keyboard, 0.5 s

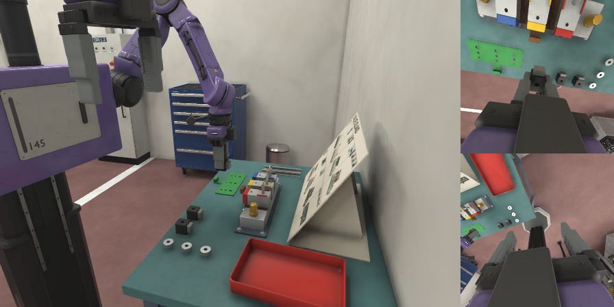R -138 44 369, 0 100 0, -47 0 -88, 94. L -33 324 790, 1 100 0, -30 0 -95, 29. Base. Camera 468, -1 35 94, 100 2 0

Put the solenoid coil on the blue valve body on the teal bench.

L> a46 f54 s10 x6
